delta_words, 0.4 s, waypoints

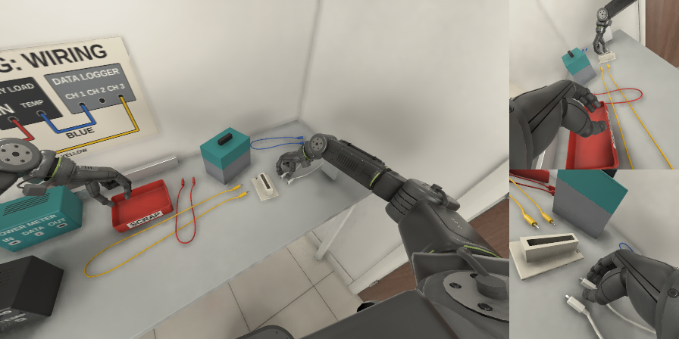R 115 568 522, -13 98 -14, -75 0 67, 19, tips 13 23 105, 20 55 106, 5 55 105, -9 34 56, -18 33 50. L -355 428 305, 18 97 -19, -71 -1 -71, 24, tips 13 -21 104, 20 -58 105, 5 -58 105, -8 -34 55, -18 -33 50. Base. Head -18 46. Camera 582, 0 72 69, 100 0 0

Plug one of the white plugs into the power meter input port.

R down 1 tipaway 0 close 19t500509500i500490500m500491500r500500499l500500500 L tipaway 0 close 1t500500500i500500500m500500500r500500500l500500499 B500500500 E501500
